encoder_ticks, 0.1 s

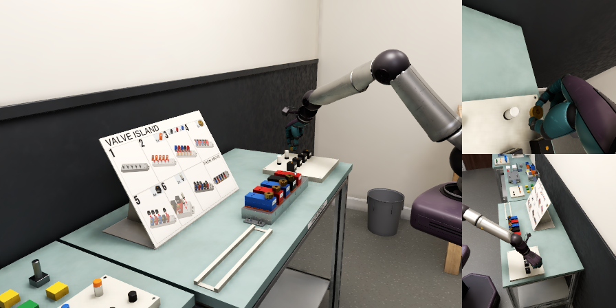R joints -32 43 -38 78 20 31 12, 698 64 62, 0 0 -100, 96 -27 0, 8, tips 15 31 124, 15 66 125, 6 44 64, -9 41 57, -21 40 52. Torso joints 549. Base. Camera -296 1109 472, 77 -56 -29, -60 -80 -3
1680,2536,1610,2939,2270,2404,2185,8,15,31,124,15,66,125,6,44,64,-9,41,57,-21,40,52,549,0,0,2048

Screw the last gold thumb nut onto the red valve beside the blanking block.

1665,2436,1659,2996,2251,2406,2084,0,16,44,120,17,54,122,6,45,62,-10,42,56,-21,40,51,549,0,0,2048
